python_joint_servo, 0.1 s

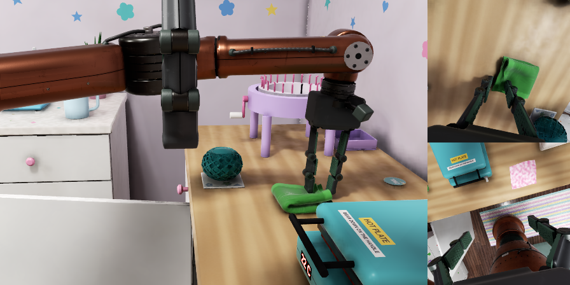R joints 134 45 -81 85 -57 98 -109, 510 26 1041, 0 0 -100, 0 -100 0, 138. L joints 98 52 -73 40 94 -97 -79, 804 449 796, -8 0 -100, -100 -2 8, 34. Torso joints 181. Camera 504 -363 1145, 9 95 -30, 100 -9 1
right.servo_j([2.335, 0.790, -1.412, 1.489, -0.998, 1.714, -1.901])
right.gripper.move(0.138)
left.servo_j([1.702, 0.913, -1.273, 0.705, 1.636, -1.696, -1.385])
left.gripper.move(0.034)
torso.move(0.181)

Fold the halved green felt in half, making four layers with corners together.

left.servo_j([1.703, 0.909, -1.274, 0.697, 1.635, -1.696, -1.389])
left.gripper.move(0.000)
